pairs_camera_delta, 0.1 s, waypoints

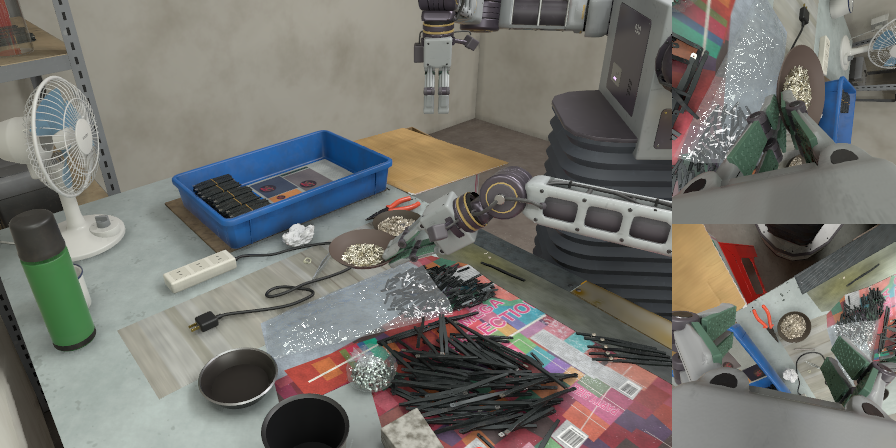R 220 -264 1245, 6 86 50, -15 50 -85, 112. L 111 50 1028, -69 43 58, -63 -75 -19, 7. Camera 1416, -6 -87 -50

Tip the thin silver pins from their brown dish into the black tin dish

R: position x=+0 y=+0 z=+0 rotation rx=-0.1 ry=+0.0 rz=+0.0 | L: position x=-60 y=+33 z=-42 rotation rx=-0.7 ry=-9.6 rz=-5.2 grip=-7
